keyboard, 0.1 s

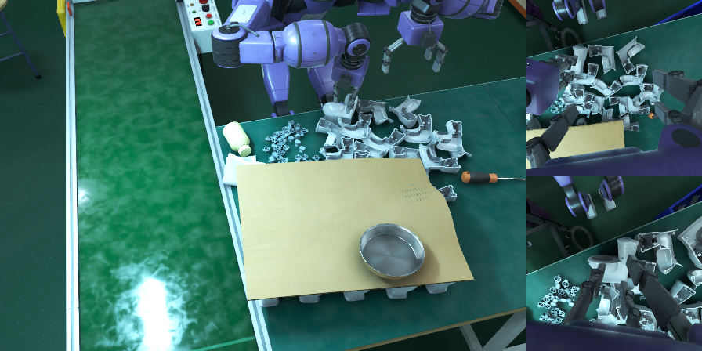R 262 1088 1193, 2 99 14, 93 4 -35, 34. L 419 933 1154, 0 100 0, 97 0 23, 128. Camera 1185, 1 78 63, 100 -1 0

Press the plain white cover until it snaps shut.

R> r9 w9 z26
